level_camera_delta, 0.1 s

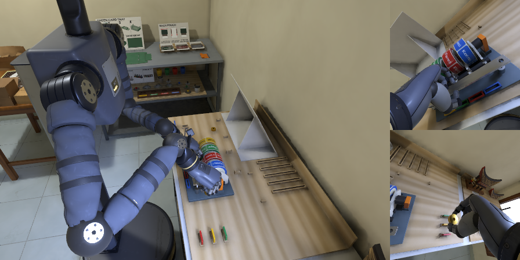R 43 684 536, 0 100 0, 97 0 -25, 12, tips 16 27 124, 15 64 125, 6 45 63, -10 42 56, -22 41 51. L -22 804 795, 0 100 0, -98 0 -19, 9, tips 17 -30 107, 18 -63 108, 6 -45 62, -10 -43 56, -22 -42 51. Base. Camera 891, 0 62 79, 100 1 0

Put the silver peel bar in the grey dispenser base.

R500500500500500500488t501511497i502489497m500500500r500500500l501499500 L503502500500498500491t500495497i502509495m500501501r500500500l500500500 B500500500
